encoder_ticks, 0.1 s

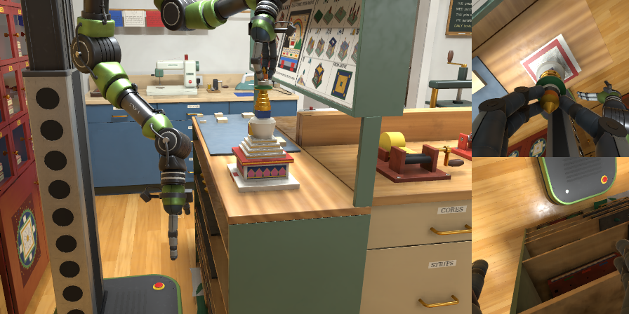R joints 45 -17 75 -32 -45 -103, 229 -388 769, 8 20 -98, 19 96 21, 126, tips 0 -88 137, 12 87 138, -12 87 138. L joints -45 40 67 39 -98 106, 473 -267 1161, 2 1 -100, -61 -79 -2, 16, tips 0 18 144, 12 -16 145, -12 -14 145. Torso joints 840. Base. Camera 202 -1360 1277, 17 94 -30, 98 -18 1
2559,1858,2906,1689,1532,880,126,0,-88,137,12,87,138,-12,87,138,1534,2508,2808,2493,928,3255,16,0,18,144,12,-16,145,-12,-14,145,840,0,0,2048

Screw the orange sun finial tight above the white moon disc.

2559,1858,2907,1688,1531,881,126,0,-88,137,12,87,138,-12,87,138,1536,2565,2704,2518,810,3040,16,0,19,144,12,-17,145,-12,-15,145,840,0,0,2048
